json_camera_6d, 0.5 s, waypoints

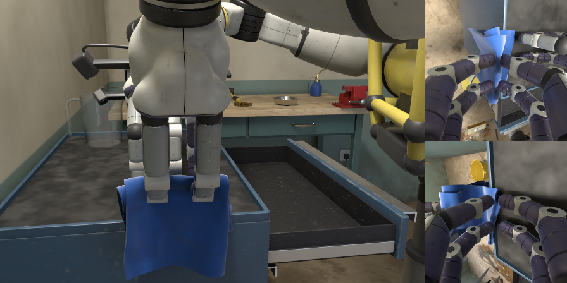R -95 73 662, 8 90 -44, -9 44 89, 7, tips 29 -16 234, 29 17 234, -29 17 234, -29 -17 234. L -49 53 548, -7 79 61, -14 -62 78, 3, tips 29 17 234, 29 -12 232, -29 -14 233, -29 15 233. Camera 1242, 0 -97 -24
{"right": {"position": [-0.095, 0.073, 0.662], "rotation": [-0.992, 0.034, -0.119, -0.092, 0.444, 0.891], "gripper": 0.007, "thumb": [0.029, -0.016, 0.234], "index": [0.029, 0.017, 0.234], "middle": [-0.029, 0.017, 0.234], "ring": [-0.029, -0.017, 0.234]}, "left": {"position": [-0.049, 0.053, 0.548], "rotation": [-0.988, 0.033, -0.149, -0.137, -0.616, 0.776], "gripper": 0.003, "thumb": [0.029, 0.017, 0.234], "index": [0.029, -0.012, 0.232], "middle": [-0.029, -0.014, 0.233], "ring": [-0.029, 0.015, 0.233]}}

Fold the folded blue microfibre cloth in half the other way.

{"right": {"position": [-0.092, 0.079, 0.651], "rotation": [-0.992, 0.031, -0.119, -0.093, 0.445, 0.891], "gripper": 0.007, "thumb": [0.029, -0.016, 0.234], "index": [0.029, 0.016, 0.234], "middle": [-0.029, 0.017, 0.234], "ring": [-0.029, -0.017, 0.234]}, "left": {"position": [-0.048, 0.058, 0.545], "rotation": [-0.987, 0.042, -0.155, -0.145, -0.649, 0.747], "gripper": 0.000, "thumb": [0.030, -0.010, 0.220], "index": [0.029, 0.022, 0.213], "middle": [-0.029, 0.023, 0.213], "ring": [-0.029, -0.023, 0.213]}}
